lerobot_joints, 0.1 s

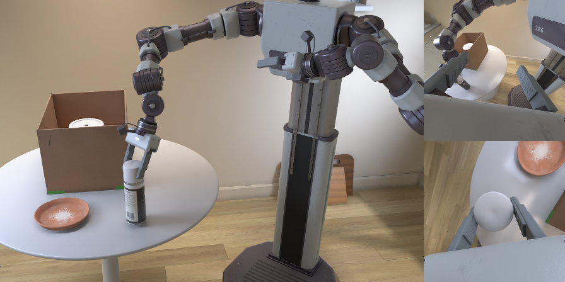R joints 72 47 -92 90 -55 -30 -48, 602 -307 189, 42 -6 -91, -14 -99 0, 63. L joints 57 45 -30 126 -66 40 -131, 345 40 534, -34 -88 -33, -79 46 -40, 104. Torso joints 854. Camera 1520 605 905, -75 -50 -42, -56 83 3
{"right_j1.pos": 72.0, "right_j2.pos": 47.2, "right_j3.pos": -92.3, "right_j4.pos": 90.0, "right_j5.pos": -55.4, "right_j6.pos": -30.4, "right_j7.pos": -47.5, "right_grip.pos": 61, "left_j1.pos": 57.4, "left_j2.pos": 45.1, "left_j3.pos": -30.2, "left_j4.pos": 126.3, "left_j5.pos": -66.0, "left_j6.pos": 39.9, "left_j7.pos": -131.5, "left_grip.pos": 100, "t1.pos": 854.4}

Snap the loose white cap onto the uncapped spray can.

{"right_j1.pos": 73.0, "right_j2.pos": 46.3, "right_j3.pos": -91.8, "right_j4.pos": 88.7, "right_j5.pos": -56.5, "right_j6.pos": -29.6, "right_j7.pos": -47.6, "right_grip.pos": 48, "left_j1.pos": 57.3, "left_j2.pos": 45.2, "left_j3.pos": -30.2, "left_j4.pos": 126.4, "left_j5.pos": -65.9, "left_j6.pos": 39.9, "left_j7.pos": -131.5, "left_grip.pos": 100, "t1.pos": 854.6}
